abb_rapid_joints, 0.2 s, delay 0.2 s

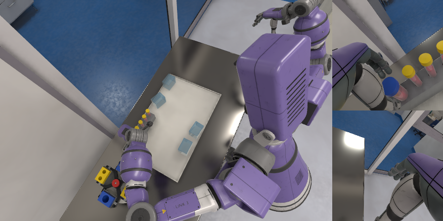R joints 6 65 66 115 71 -106 12, 323 -517 283, 0 0 -100, 96 -27 0, 96, tips 15 -12 123, 21 106 124, 4 106 125, -12 107 122. L joints 118 65 -105 111 55 -60 65, 535 285 119, 0 0 -100, -99 -14 0, 50, tips 15 -14 124, 23 -79 126, 6 -79 125, -10 -41 66. Torso joints 465. Base. Camera 150 319 1030, 34 -25 -91, -76 -65 -11
T_ROB_R: MoveAbsJ [5.7,65.5,65.8,115.2,71.2,-106.0,12.3], vmax, fine, tool0;
T_ROB_R: g_MoveTo 96.0;
T_ROB_R: Set_thumb [15.0,-12.0,123.1];
T_ROB_R: Set_index [21.1,105.7,124.2];
T_ROB_R: Set_middle [4.0,106.2,125.3];
T_ROB_R: Set_ring [-12.5,106.7,121.6];
T_ROB_L: MoveAbsJ [117.7,65.4,-105.1,110.7,55.3,-60.4,64.6], vmax, fine, tool0;
T_ROB_L: g_MoveTo 50.4;
T_ROB_L: Set_thumb [14.6,-13.9,124.3];
T_ROB_L: Set_index [23.5,-79.5,125.7];
T_ROB_L: Set_middle [6.5,-79.1,125.4];
T_ROB_L: Set_ring [-9.9,-40.7,65.6];
Set_torso [464.8];
Set_base [0.0,0.0,0.0];

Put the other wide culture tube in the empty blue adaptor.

T_ROB_R: Set_thumb [14.9,-11.9,123.1];
T_ROB_R: Set_index [21.1,105.6,124.3];
T_ROB_R: Set_middle [3.9,106.2,125.3];
T_ROB_R: Set_ring [-12.6,106.7,121.6];
T_ROB_L: MoveAbsJ [117.5,65.5,-105.1,110.6,55.0,-60.1,64.7], vmax, fine, tool0;
T_ROB_L: g_MoveTo 41.2;
T_ROB_L: Set_thumb [14.6,-18.9,124.3];
T_ROB_L: Set_index [23.5,-74.5,125.7];
T_ROB_L: Set_middle [6.5,-74.1,125.4];
T_ROB_L: Set_ring [-9.9,-40.6,65.1];
